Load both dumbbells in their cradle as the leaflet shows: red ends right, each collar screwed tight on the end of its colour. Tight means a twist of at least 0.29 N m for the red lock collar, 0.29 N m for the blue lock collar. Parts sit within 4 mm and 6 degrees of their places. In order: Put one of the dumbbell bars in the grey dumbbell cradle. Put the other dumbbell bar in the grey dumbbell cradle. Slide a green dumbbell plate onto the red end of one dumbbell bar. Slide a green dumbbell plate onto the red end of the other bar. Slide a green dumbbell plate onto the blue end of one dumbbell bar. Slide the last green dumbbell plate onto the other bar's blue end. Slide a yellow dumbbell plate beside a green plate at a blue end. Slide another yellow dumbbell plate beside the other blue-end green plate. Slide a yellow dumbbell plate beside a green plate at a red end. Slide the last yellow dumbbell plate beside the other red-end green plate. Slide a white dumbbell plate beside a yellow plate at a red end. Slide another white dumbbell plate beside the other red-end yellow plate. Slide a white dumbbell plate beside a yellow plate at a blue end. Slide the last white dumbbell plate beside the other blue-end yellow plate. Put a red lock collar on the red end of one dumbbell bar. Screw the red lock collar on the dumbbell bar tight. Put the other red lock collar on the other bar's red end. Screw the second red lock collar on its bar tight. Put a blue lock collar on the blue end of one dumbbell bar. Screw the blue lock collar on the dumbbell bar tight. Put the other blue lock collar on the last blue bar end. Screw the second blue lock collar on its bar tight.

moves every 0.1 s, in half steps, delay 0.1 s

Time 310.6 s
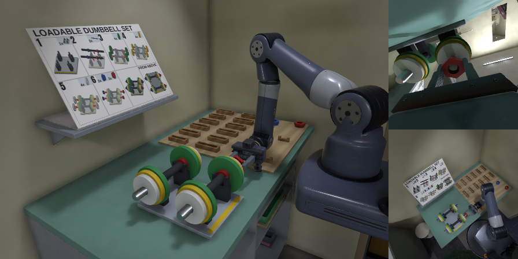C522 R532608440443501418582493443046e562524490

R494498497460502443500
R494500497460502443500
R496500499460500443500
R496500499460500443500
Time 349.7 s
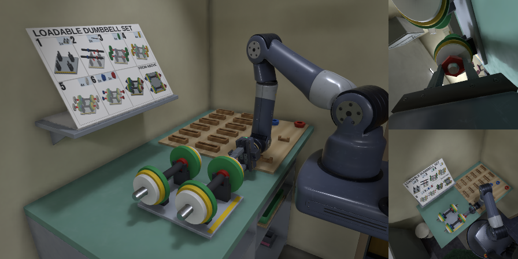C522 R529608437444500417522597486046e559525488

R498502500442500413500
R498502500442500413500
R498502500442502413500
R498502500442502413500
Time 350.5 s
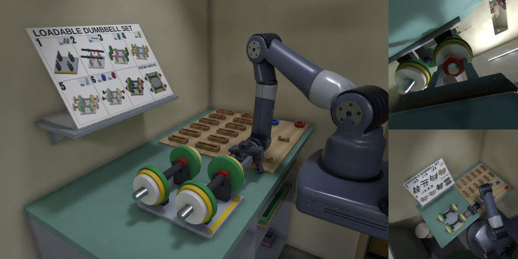C522 R529608437444501417580474446046e558524487

R496502501440502412500
R496502501442502413500
R496502501445502419500
R496502501465502448500
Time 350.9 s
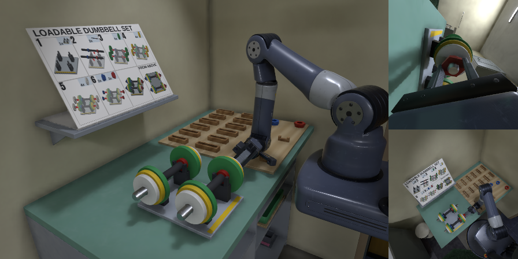C522 R529608437445501417548419467046e558525487

hold
hold
hold
R495502503500502500515
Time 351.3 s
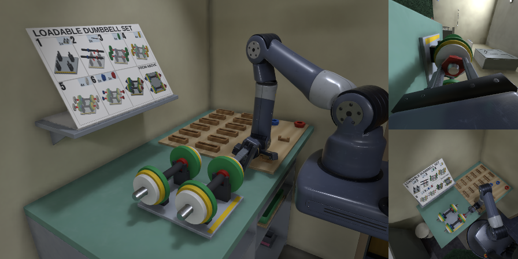C522 R529608437445500417528406481046e558525487

hold
hold
hold
R498504500513502518500
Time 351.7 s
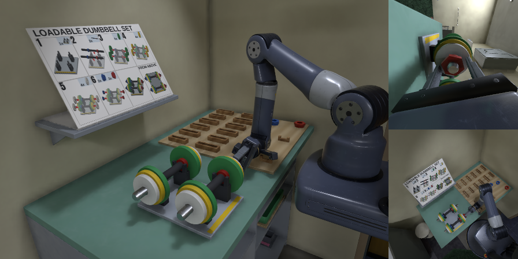C522 R529608437444500417528406481061e558524487

R498504500536500554500
R496504499553500577500
R496504497558500584500
R496502497560500586500
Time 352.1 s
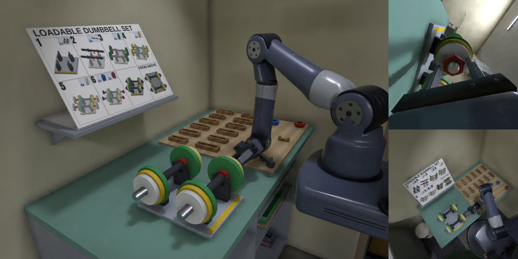C522 R529608437444500417557427461061e558525488

R498502500560498588500
R498504500558498585500
R496504499558500585500
R496504499558500585500
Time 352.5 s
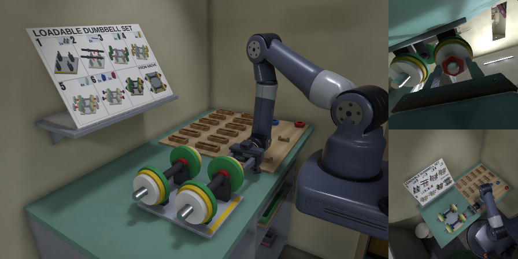C522 R529608437444501417582507444061e558524487

R498504500560498586500
R498504502560498588500
R496502501558500585500
R496502499558500585500
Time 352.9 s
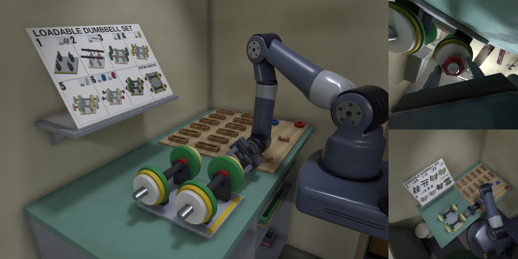C522 R529608437444500417554576464061e558524487

R498502498560500586500
R498504500560498586500
R496504499560498586500
R496502499545500567500
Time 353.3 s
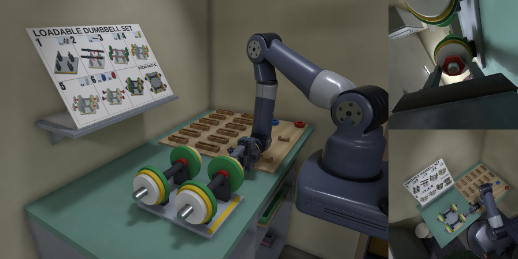C522 R529608437444501417494600505061e559524487

R498502500522500532500
hold
R496504499500500500500
R496504499500500500460
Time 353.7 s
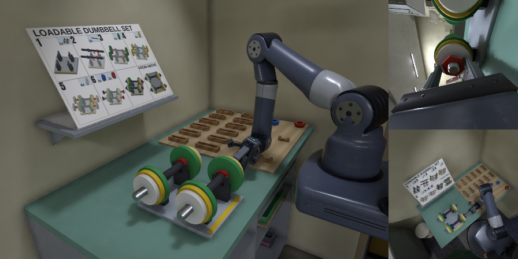C522 R529608437444501417472594520061e559524487

R496504499500500500460
R498502500500500500460
R498502500500500498460
R498504500500500498490
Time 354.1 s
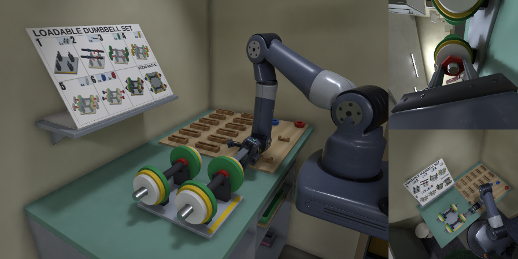C522 R529608437444501417472594520047e558524487

R498504500500500500490
R498504500500500500490
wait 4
R496502499475500464500
R496502499450500428500
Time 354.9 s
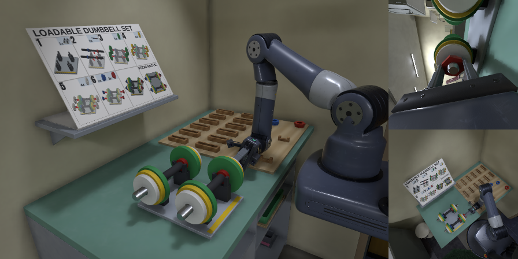C522 R529608437444501417475595518046e558524487

R496502499442500415500
R496502499440502414500
R496502499440502412500
R496502499440502412500
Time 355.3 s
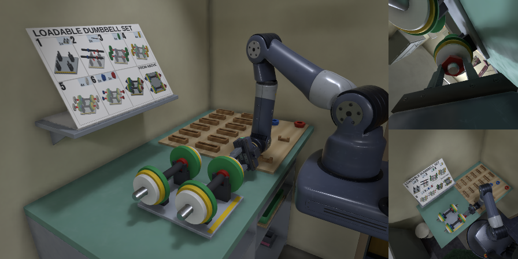C522 R529608437444501417537590476046e558524487

R496502499440502414500
R496502499440502414500
R496502499442502415500
R496502499440502412500
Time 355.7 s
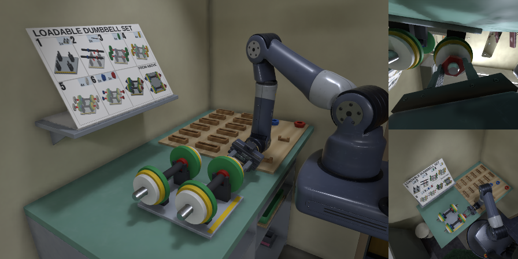C522 R529608437444501417579532447046e558524487

R496502499440502412500
R496502499442502415500
R496502501442504415500
R496502501442504413500
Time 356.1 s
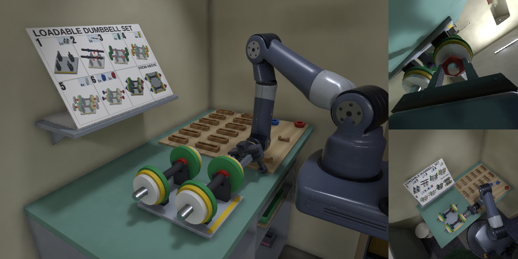C522 R529608437445501417575456450046e558525487

R496502501440504412500
R496502501446502417500
R496502501465502448500
R496502501489502480500
